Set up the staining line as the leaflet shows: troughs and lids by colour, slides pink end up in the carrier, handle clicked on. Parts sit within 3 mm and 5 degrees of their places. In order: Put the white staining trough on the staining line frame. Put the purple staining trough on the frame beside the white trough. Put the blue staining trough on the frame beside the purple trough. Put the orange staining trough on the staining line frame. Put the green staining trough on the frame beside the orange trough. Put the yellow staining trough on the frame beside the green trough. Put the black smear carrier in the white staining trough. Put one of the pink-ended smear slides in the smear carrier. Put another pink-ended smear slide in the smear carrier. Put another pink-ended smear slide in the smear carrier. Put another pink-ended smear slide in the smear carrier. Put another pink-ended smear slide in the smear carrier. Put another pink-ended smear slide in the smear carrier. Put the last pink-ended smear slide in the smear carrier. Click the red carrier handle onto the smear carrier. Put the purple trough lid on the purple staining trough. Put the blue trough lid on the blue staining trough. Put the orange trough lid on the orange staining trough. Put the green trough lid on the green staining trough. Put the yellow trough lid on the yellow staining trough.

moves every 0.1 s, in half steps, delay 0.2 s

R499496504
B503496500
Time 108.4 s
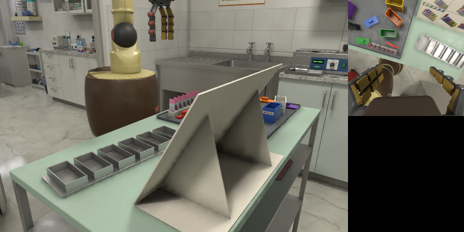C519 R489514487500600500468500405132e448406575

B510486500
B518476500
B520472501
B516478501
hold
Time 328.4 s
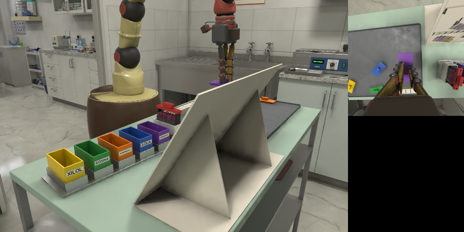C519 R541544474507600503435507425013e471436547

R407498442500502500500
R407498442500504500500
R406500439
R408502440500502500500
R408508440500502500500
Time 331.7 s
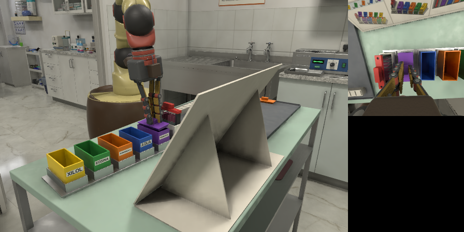C519 R484567437511599502430509429013e456445524

R502502505495500513500
R505506504496498511500
R505508504495498507500
R501504503
hold
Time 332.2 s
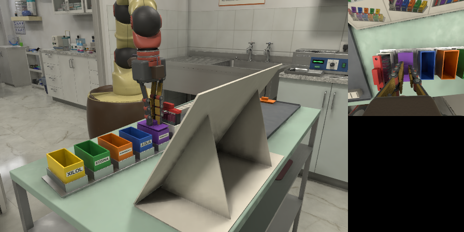C519 R484569437503600499430502428013e459445524

hold
R499500502500500500514
R499500502500500500511
hold
hold
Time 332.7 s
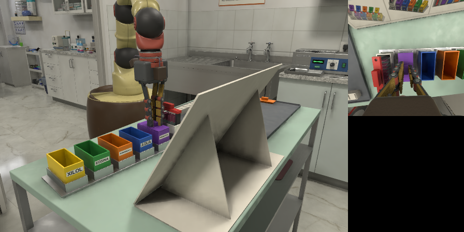C519 R485569437502600499430500428013e459446524

hold
hold
R499500504
hold
hold
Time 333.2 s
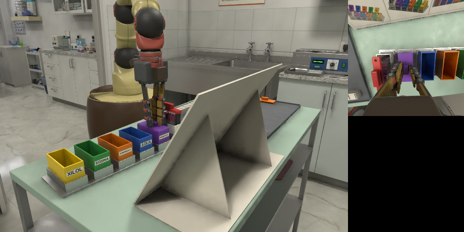C519 R485569437502600499430500428023e459445524

hold
R499486504
R499468504
R502440505
R507422514500502500506
R524418531500508500500
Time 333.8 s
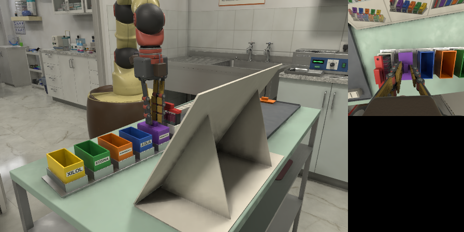C519 R485563437502600499430501428024e458443527

R541424549500512500500
R557438563502516501500
R564452573503518499500
R567464576503518499500
R569472577503518499500
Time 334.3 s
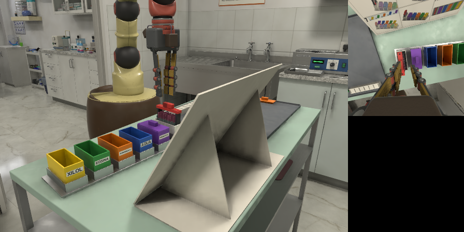C519 R497546450502600498422500437030e459436541

R570480579503520499500
R571488582503520499500
R573492583501518498500
R573498583503518499500
R571504582503520499500
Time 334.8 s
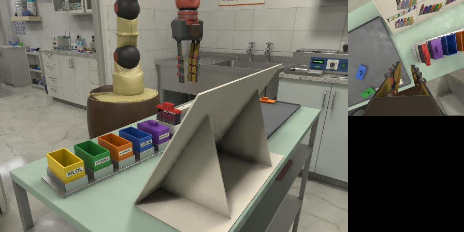C519 R516541471502600498413501452030e461432554

R571508582503520499500
R571512582501518498500
R572516580501518498500
R571522580503518499500
R570528579503520499500
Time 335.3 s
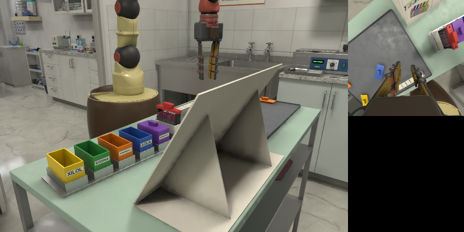C519 R535544493501600498405500468030e466432560

R569534577503520499500e540504501
R565540575503518497500
R562548572501518496500
R557558568501518498500
R551566557503518499500
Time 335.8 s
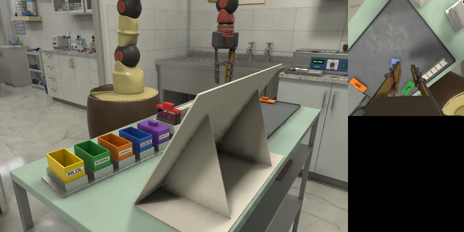C519 R555556515501600499401501487030e475434562

R541570544503514499500
R525566529501508498500
R512554518501504496500
R502538507
R497524501501502498500
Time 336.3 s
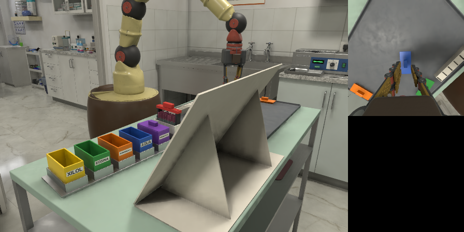C519 R564571523500600500400500495030e487439561

R498510499
hold
hold
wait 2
R498498499
R497500497
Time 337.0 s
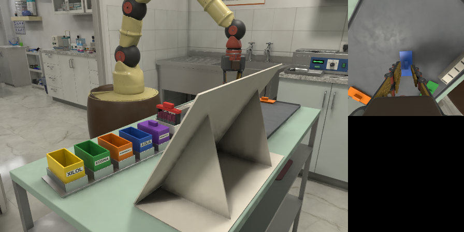C519 R564575524501600500400501496030e489440560

hold
hold
hold
R497506501
R497516501500502500500
R496526500
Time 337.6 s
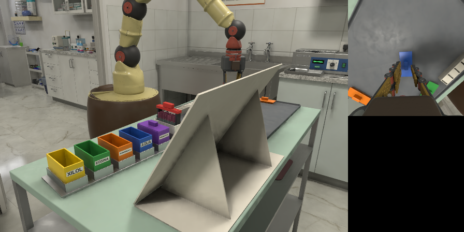C519 R564576523501600500400501496030e489441560

R497528501
R497522501
R497512501
R498504499
hold
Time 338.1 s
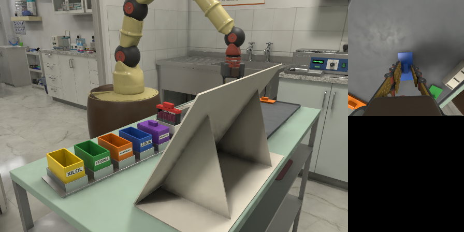C519 R564582523501600500400501497030e492443558

hold
R497496501499500502477
hold
hold
R498498499
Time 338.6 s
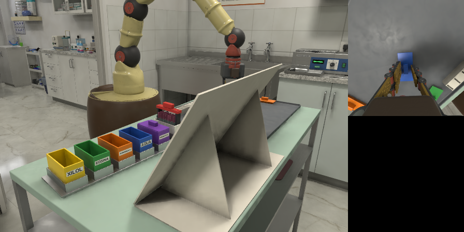C519 R563583523500600500400500497030e493443558

hold
hold
hold
hold
hold
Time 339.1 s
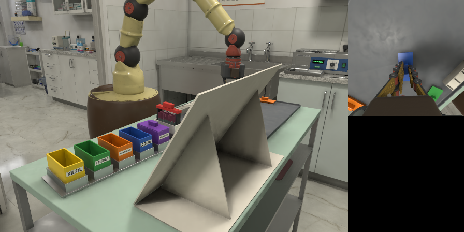C519 R563583523500600500400500497014e493443558

hold
R496482499
R495466496
R484442485501496498500
R472428474501494498500
R457422457501490498500
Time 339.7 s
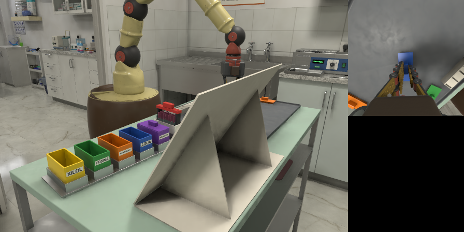C519 R563578523500600500400500497013e489441559

R447428444500486500500
R442438436500482500500
R437448432500482500500
R434456428500484500500
R432462428500484500500
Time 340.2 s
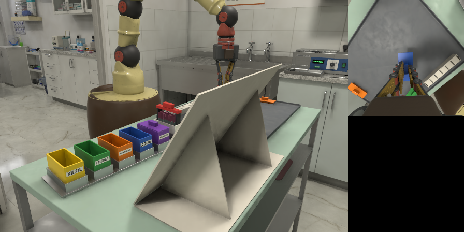C519 R550560509503600500401503484013e474434559

R430466427500484500500
R428470426498482499500
R429474424498482499500
R429478424498484499500
R429482424498484499500
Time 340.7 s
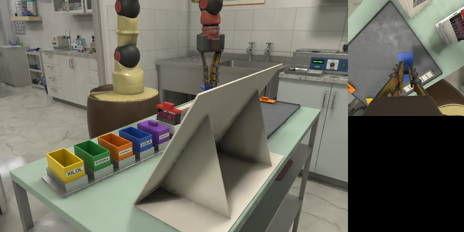C519 R532551489505600501405505469013e465432556

R428486426498484499500
R427488424498484499500
R427490424498482499500
R427492424498482499500
R427496424498484499500
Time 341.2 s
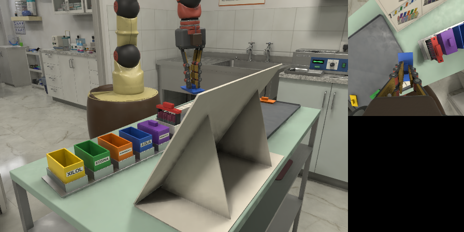C519 R513547468507600502411507455013e461434548

R429498424498484499500
R428500426498484499500
R428502426498482499500
R428508426498482499500
R428516426496484499500
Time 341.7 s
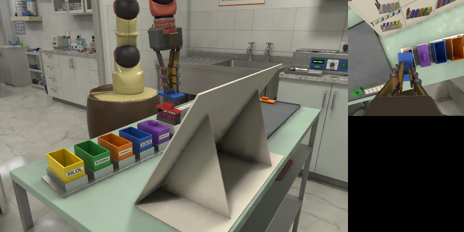C519 R494547447509600503419509442013e457438536

R429524429496484499500
R437534436498486499500
R448542447498490499500
R465548464497494501500
R479546483
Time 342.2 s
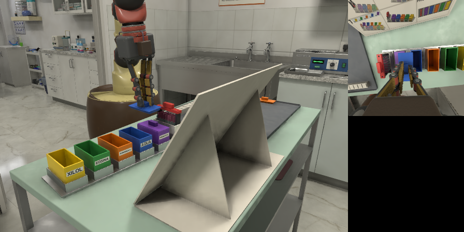C519 R476554428510599504429510430013e452446520

R493534495
R497518501498500499500
R499506502
hold
hold
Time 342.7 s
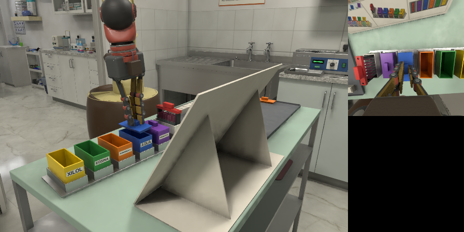C519 R472564424510599503430509429013e452450516

hold
R499496504
hold
R500496506
hold
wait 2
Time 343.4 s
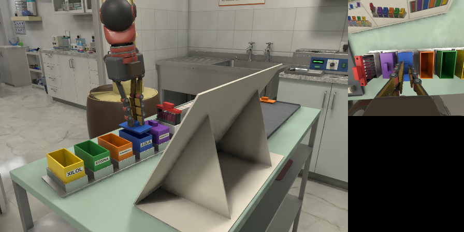C519 R472564424510599503430509429013e452449516

R499502504498500499500
R498508506
R498510506
R499506504
R497502501
R495500502
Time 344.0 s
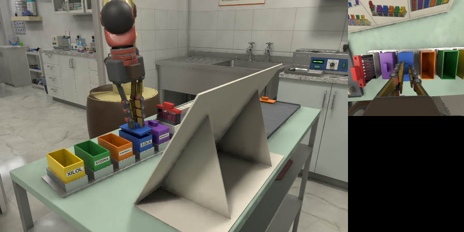C519 R472566425510599502430509429013e452450516

hold
R497498503499500504500
R499500504496500509500
R502502505495500513500
R505506504496500511500
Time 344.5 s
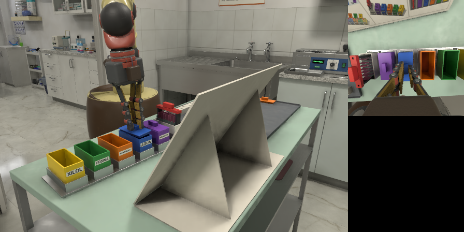C519 R471567424508600502430507429013e452450516

R503508503497500507500
R501506503
hold
hold
R499498504498500499514
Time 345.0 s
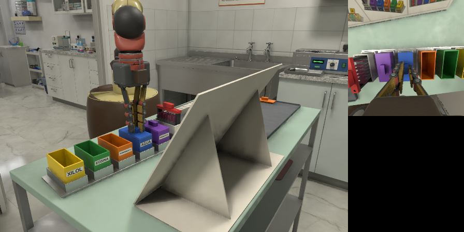C519 R472569425501600499430500429013e455450517

R499498504498500499511
hold
hold
hold
hold
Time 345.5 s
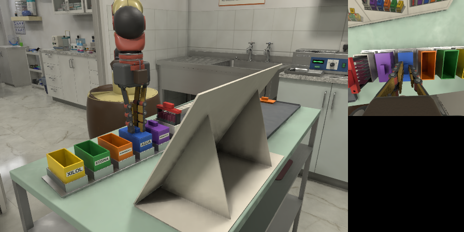C519 R472569425501600498430500429022e454450517

hold
R499498502
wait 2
R500482504
R507466509
R523442524
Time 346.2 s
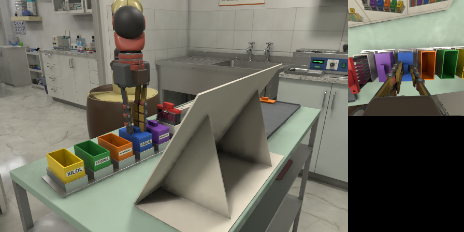C519 R472569425501600499430500429024e454449517

R541430544500498500506
R557430557
R568444568
R574458573503498499500
R576466573
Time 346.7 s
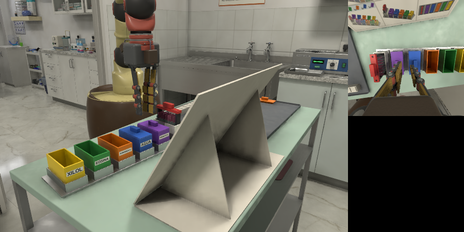C519 R482554435501600498430499428024e457441530

R577472576503498499500
R579478579
R580486579501498498500
R580490579501496498500
R580494579
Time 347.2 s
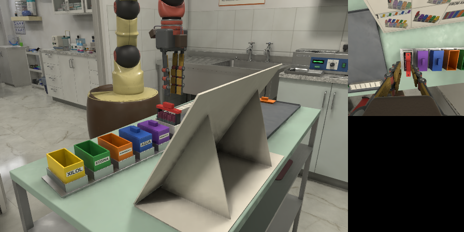C519 R504547455501600498431500427030e462436544

R580496579503498499500
R580496579
R580496579501498498500
R580498579501498498500
R580498579503498499500
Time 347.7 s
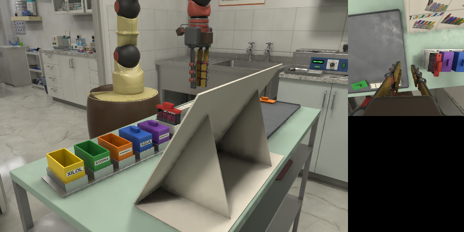C519 R526547476501600499433500426030e467434553

R580496579503498499500
R581496577501498498500
R581496577501498498500
R580498579
R583498578501498498500
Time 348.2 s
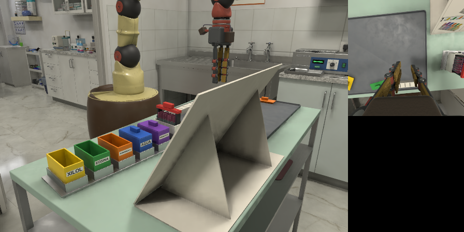C519 R547547497501600499435499424030e474434558

R583498578501496498500
R581498577
R581500577503498497500
R579504577503498497500
R579508577501498498500
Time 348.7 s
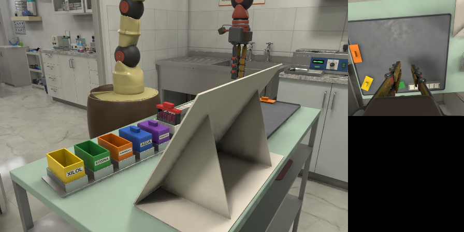C519 R570547518500600499436499423030e484437563

R580512575501498498500
R580518575
R578524574503498499500
R578528574
R575536571501498498500
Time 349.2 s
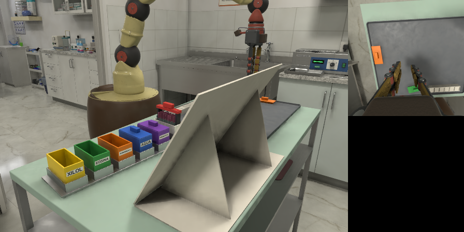C519 R591551538500600499437500422030e499443567

R572544567501496496500
R564554560
R554560549
R536562534
R520556519
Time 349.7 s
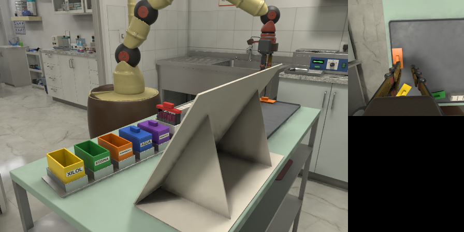C519 R611563557500600500439500421030e515455572

R508540507
R500524500
R496510499
hold
hold
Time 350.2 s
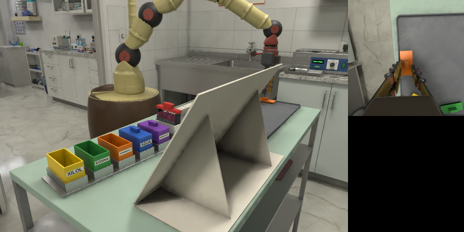C519 R615575561501600500439501421030e520459573

hold
hold
R499496497
R499502497
R498510495502500501500
R498520495
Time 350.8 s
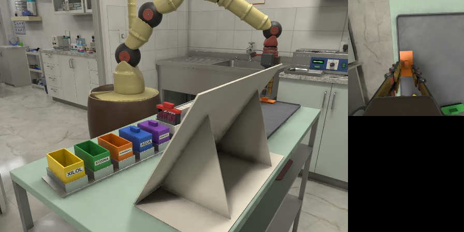C519 R615575561501600500439501421030e520460573

R498526495
R497526497
R496518499
R496508499
hold
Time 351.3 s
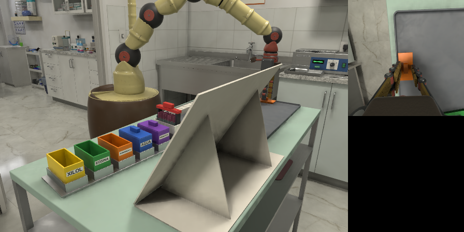C519 R615582560501600501439501421030e522463572

hold
R498496499500500500477
hold
hold
hold
hold
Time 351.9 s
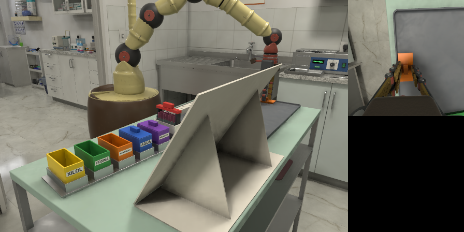C519 R615583560501600501439501421024e523463572

hold
hold
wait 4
R496496499
R495496496
R496496494
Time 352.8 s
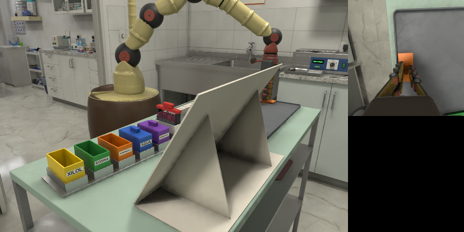C519 R615583560501600501439501421013e522463572

hold
hold
R496482499
R493462495
R481436484
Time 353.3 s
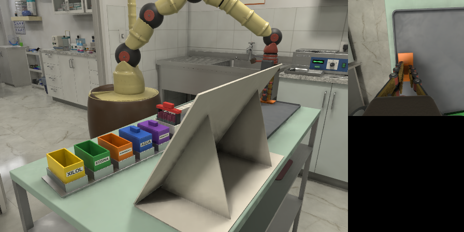C519 R615582559501600501439501421013e522462572

R465422469
R452416453500502500500
R439424443500502500500
R433436437500502500500
R428446433500502500500
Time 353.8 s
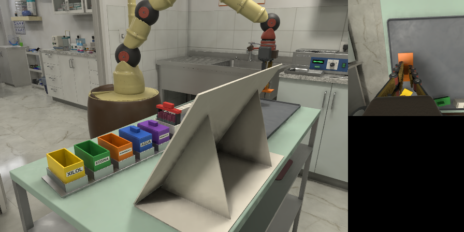C519 R605563550502600501439502421013e509451569

R426454427
R424458427500502500500
R420464425
R418468424499502502500
R418474424499502502500
